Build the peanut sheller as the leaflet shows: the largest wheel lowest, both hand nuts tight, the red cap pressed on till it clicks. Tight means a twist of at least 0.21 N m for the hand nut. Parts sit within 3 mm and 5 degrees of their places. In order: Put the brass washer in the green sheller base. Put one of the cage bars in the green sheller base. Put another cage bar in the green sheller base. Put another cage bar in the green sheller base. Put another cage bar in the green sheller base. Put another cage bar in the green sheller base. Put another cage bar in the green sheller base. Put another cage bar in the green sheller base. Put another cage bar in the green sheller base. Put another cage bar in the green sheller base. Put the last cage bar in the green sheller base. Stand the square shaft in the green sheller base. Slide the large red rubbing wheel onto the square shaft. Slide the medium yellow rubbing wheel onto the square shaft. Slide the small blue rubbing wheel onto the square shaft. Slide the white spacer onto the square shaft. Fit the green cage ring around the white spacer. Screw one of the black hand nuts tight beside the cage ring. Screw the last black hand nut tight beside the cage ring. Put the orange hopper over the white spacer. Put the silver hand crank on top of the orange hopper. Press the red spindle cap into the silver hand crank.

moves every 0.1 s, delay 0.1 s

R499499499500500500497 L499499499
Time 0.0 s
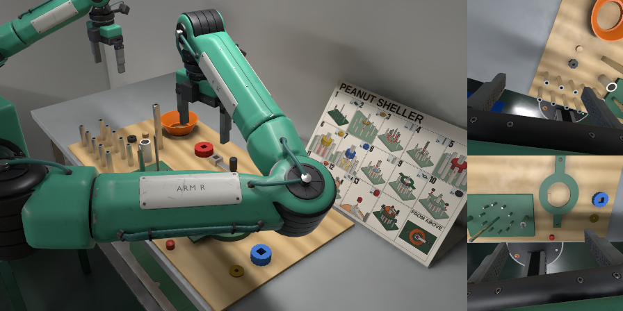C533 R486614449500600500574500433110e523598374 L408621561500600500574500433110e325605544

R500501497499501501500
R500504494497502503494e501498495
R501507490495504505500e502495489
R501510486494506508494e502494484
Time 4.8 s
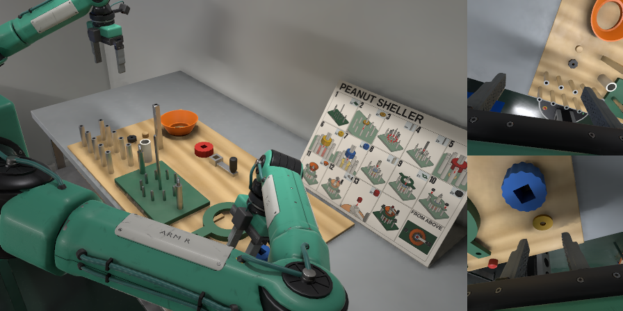C533 R502668407461590479547500412048e518603327 L409621561500600500574500433110e325604544

R498505500
R499505501
R499505500
R500505499
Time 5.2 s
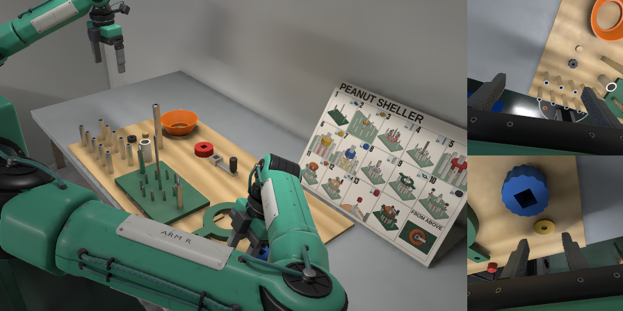C533 R502670408461590479547500412048e518604327 L409621561500600500574500433110e325604544

R500504499
R500504500
R499505501
R499504501
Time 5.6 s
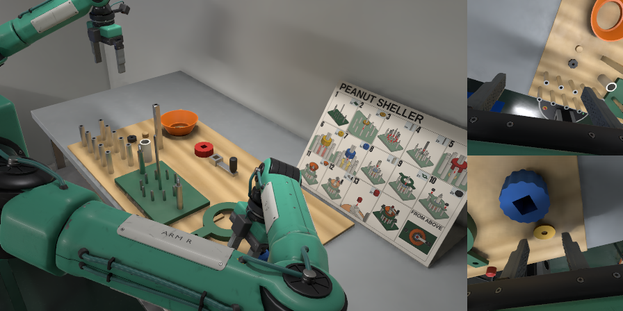C533 R502672408461590479547500412048e518605327 L409621561500600500574500433110e325604544

hold
hold
R499500499
hold
hold
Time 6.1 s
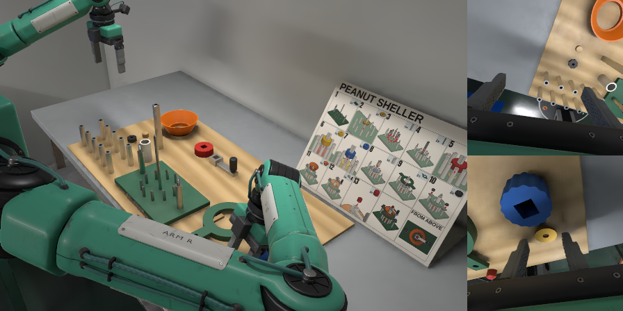C533 R502673408461590479547500412048e518605328 L409621561500600500574500433110e325604544

hold
R499500500
hold
R500500499
R500500499
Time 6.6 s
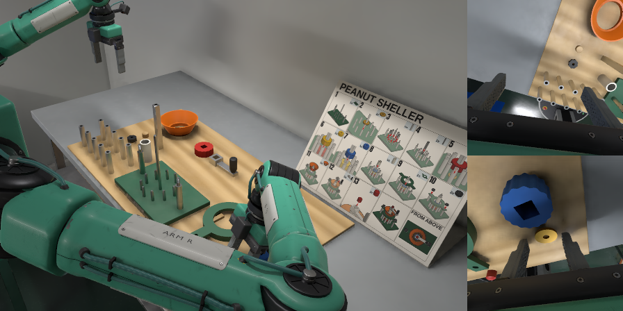C533 R502674408461590479547500412048e518605328 L409621561500600500574500433110e325604544

R499501499
hold
R499500499
R499500500
R498501500
hold
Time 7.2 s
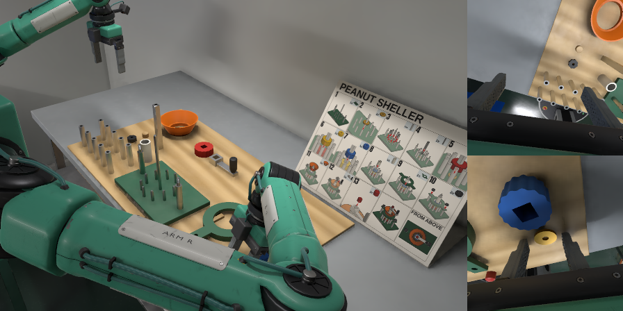C533 R502675408461590479547500412048e518606328 L409621561500600500574500433110e325604544

R499499499
hold
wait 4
R499499499500500500496
R500499498
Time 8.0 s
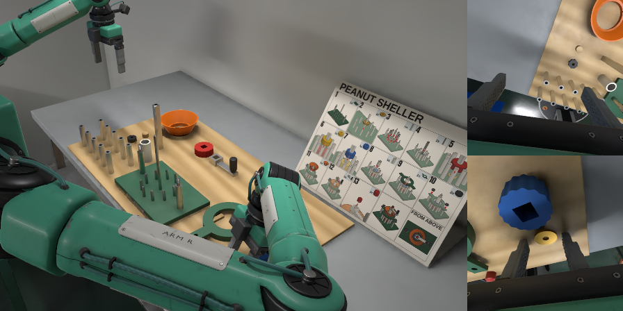C533 R502675408461590479547500412046e518606328 L409621561500600500574500433110e325604544

R500499498500500500496
hold
R499499499500500500496
hold
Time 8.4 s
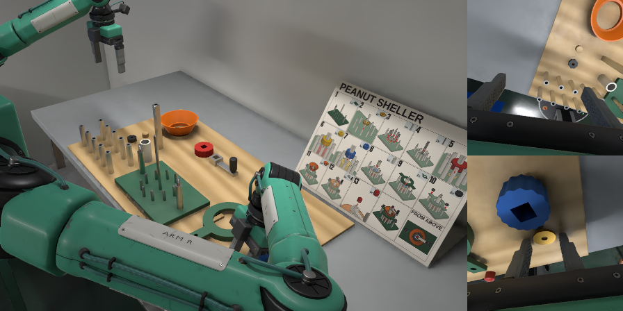C533 R502675407461590479547500412036e518606328 L409621561500600500574500433110e325604544

R499499500500500500496
hold
R500499500501500499496
hold
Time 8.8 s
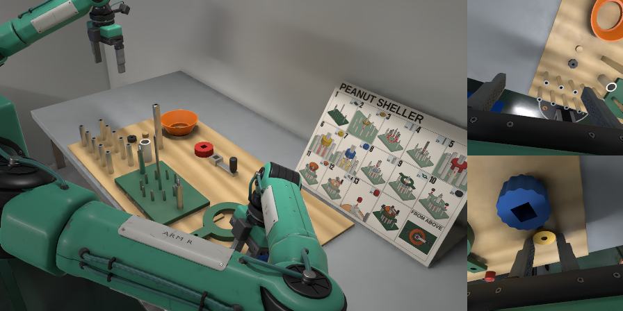C533 R502675407461590479547500412032e518606328 L409621561500600500574500433110e325604544

R499499499500500500500
hold
hold
R500490499
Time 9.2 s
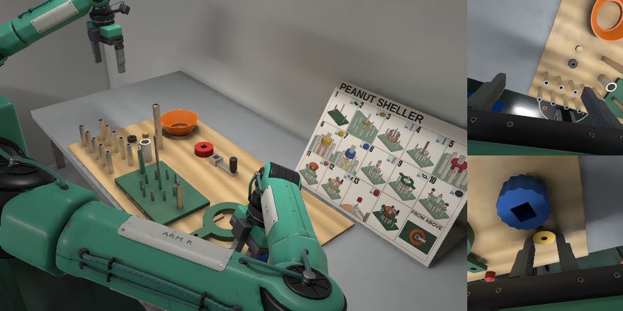C533 R502675407462590479547500412031e518606327 L409621561500600500574500433110e325604544

R500480499
R497468502
R494461507500501500500
R491458513
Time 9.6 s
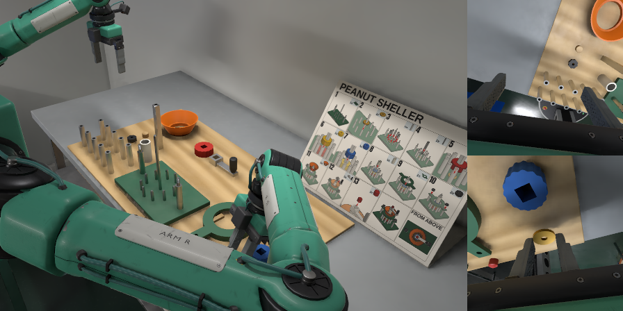C533 R501665408462590480547500412031e518604327 L409621561500600500574500433110e325604544

R489460516
R487462519
R485464521e508491525
R483466522
